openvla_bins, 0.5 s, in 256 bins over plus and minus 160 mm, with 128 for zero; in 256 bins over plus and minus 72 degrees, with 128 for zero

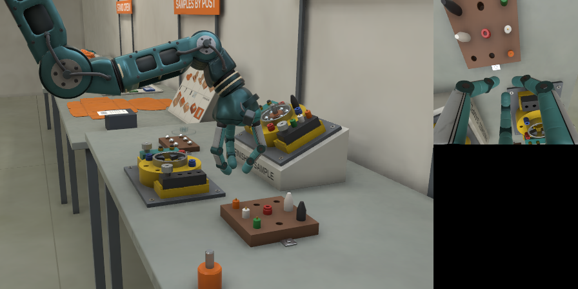R 39 43 983, -1 96 27, -95 -9 29, 27, tips 0 -22 152, 19 11 152, -19 11 152. Base. Camera 400, 0 -96 -27

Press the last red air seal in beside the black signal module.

170 170 79 128 122 127 48 128 128 128 128 128 128 128 128 128 128 128 128
